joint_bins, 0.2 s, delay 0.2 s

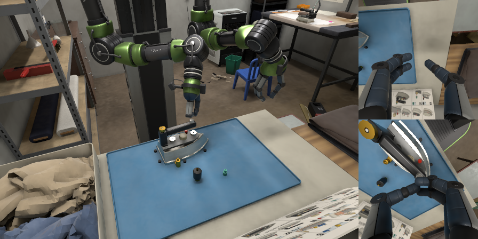R joints -52 0 99 -40 -96 -98, 377 39 955, 0 0 -100, -81 59 0, 0, tips 0 -5 128, 12 3 129, -12 3 129. L joints 7 -7 114 -38 -93 -112, 419 329 993, 0 -1 -100, 15 99 -1, 25, tips 0 22 145, 12 -21 147, -12 -21 146. Torso joints 793. Base. Camera 975 -220 1419, -76 27 -59, 36 93 -4

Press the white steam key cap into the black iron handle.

128 128 128 128 128 128 8 128 116 131 128 138 130 128 139 130 128 128 128 128 128 128 52 128 128 128 128 128 128 128 128 128 128 128 128 128
